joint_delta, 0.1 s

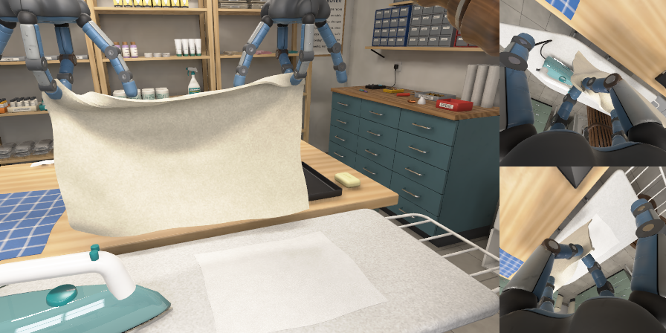R joints -16 107 -84 63 103 -103 -98, 580 314 351, 0 0 -100, -100 0 0, 1, tips 0 -12 174, 116 0 177, 1 8 172, -116 0 177. L joints 9 121 102 73 -123 -89 89, 581 745 351, 0 0 -100, 98 -21 0, 0, tips 0 12 176, 115 0 177, 6 -8 173, -115 0 177. Torso joints 304. Camera -67 622 424, 89 -29 -35, -32 -95 -2

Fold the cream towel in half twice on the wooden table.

R500500500500501499500499t500513491i500500500m500482488r500500500 L500500500500500500500500t500484490i500500500m494520486r499500500
